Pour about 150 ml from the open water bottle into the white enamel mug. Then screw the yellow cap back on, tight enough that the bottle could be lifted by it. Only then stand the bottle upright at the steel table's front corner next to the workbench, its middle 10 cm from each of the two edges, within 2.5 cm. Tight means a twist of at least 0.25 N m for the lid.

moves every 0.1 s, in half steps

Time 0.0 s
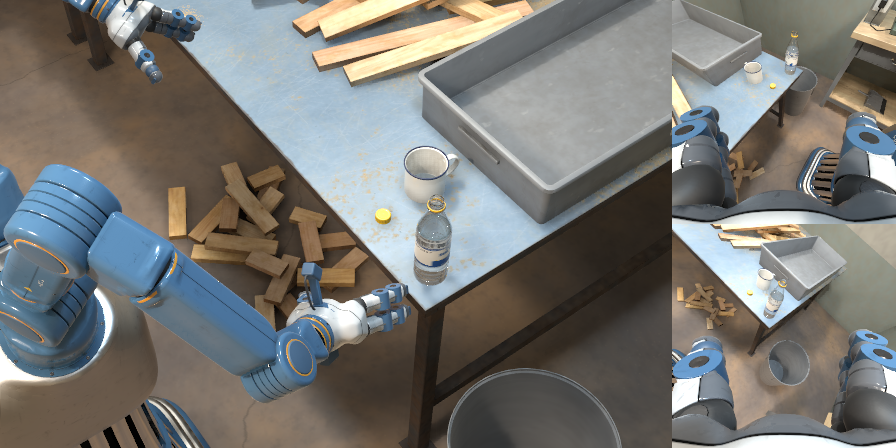C551 R499784448540550577591467474115t500428616i515570617m485570617e423704421 L422791588580549467467490406115t500572616i515429617m485429617e342708567

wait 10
R500502500 L500502500
R500512500e500512500 L500512500e500512500
R500524500e498526500 L500524500e500526498
R500534500e498536500 L500534500e500536498
R500542498e502540500 L500542500e500540502
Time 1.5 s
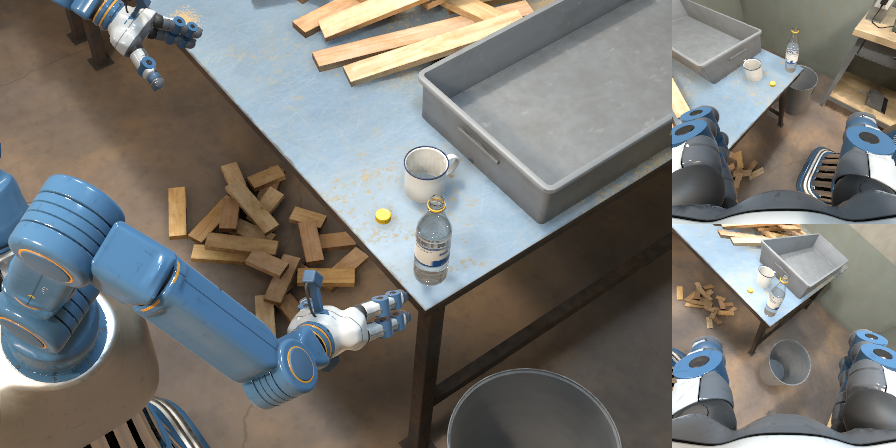C551 R500789448540550577591467474115t500428616i515570617m485570617e423709420 L422796588580549467467490406115t500572616i515429617m485429617e342713567

R498550499e507544496 L500550498e504544507
R498546500e504542499 L500546498e501542504
R500540500e500540500 L498540500e500540500
R500538502e500540500 L498538500e500540500
R500540500e500540500 L500538500e500540500
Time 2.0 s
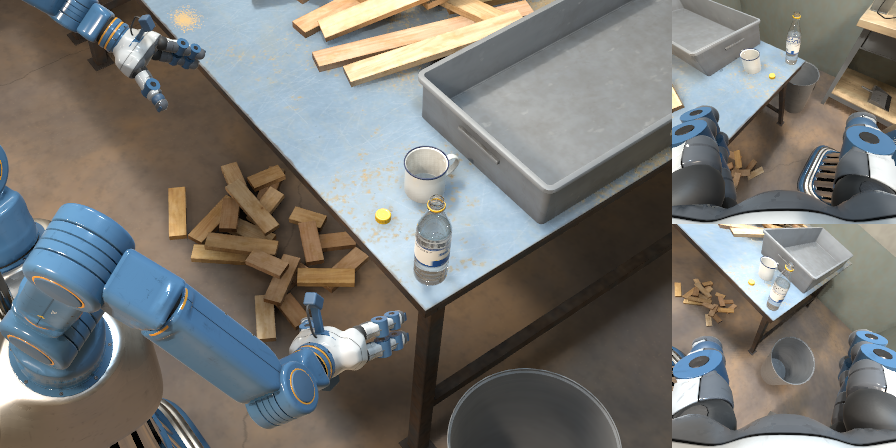C551 R499801448540550577591467474115t500428616i515570617m485570617e424720420 L422808588580549467467490406115t500572616i515429617m485429617e342724568

R500540500e500540500 L500540500e500540500
R500538500e498540500 L500538500e500540498
R500540500e500542500 L498540500e500542500
R498542499e500542500 L498542500e500542500
R500540498e498540500 L500540500e500540500
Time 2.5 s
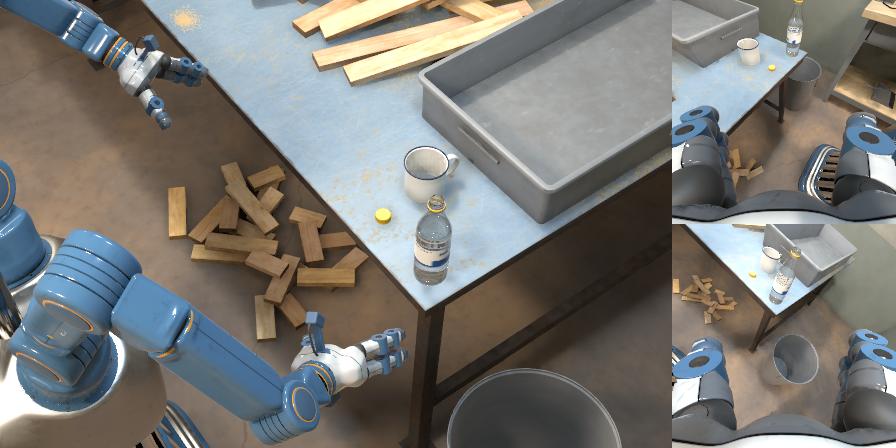C551 R499812448540550577591467474115t500428616i515570617m485570617e424732420 L422819588580549467467490406115t500572616i515429617m485429617e342736568

R500538500e500540500 L500538500e500540500
R500538500e500540500 L500538500e500540500
R498540500e500540500 L500540500e500540500
R500540500e500540500 L500540500e500540500
R500536500e499538502 L500536498e499538496
